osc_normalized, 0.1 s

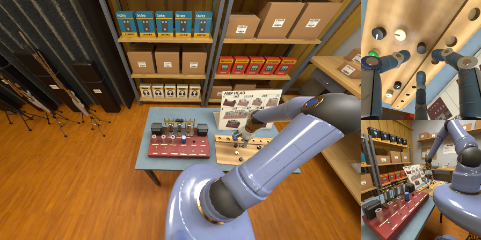R 389 -237 84, -1 0 -100, 100 -8 0, 41, tips 0 -28 146, 25 14 146, -25 14 146. Base. Head 0 52. Camera 15 151 794, 61 0 -79, 0 -100 0

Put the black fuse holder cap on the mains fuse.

[0.001, -0.001, -0.002, 0.000, 0.000, 0.000, 0.43, 0.000, 0.000, 0.000, 0.000, 0.000, 0.000, 0.000, 0.000, 0.000, 0.000, 0.000, 0.000, 0.000, 0.000]
